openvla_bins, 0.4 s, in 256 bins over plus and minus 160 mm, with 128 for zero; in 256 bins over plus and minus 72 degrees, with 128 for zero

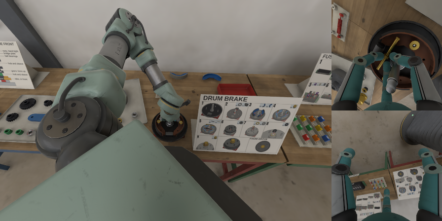R 523 248 91, 0 59 81, -67 -60 44, 142, tips 0 -82 147, 71 41 147, -71 41 147. L 22 34 703, 2 28 96, 84 52 -17, 16, tips 0 16 147, 14 -8 147, -13 -8 147. Base. Head 48 54. Camera 678, 0 -59 -81

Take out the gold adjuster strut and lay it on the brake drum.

128 128 128 128 128 128 255 128 128 128 128 128 128 128 128 128 128 130 130 128 128 128 29 128 128 128 128 128 128 128 128 128 128 128 128 128 128
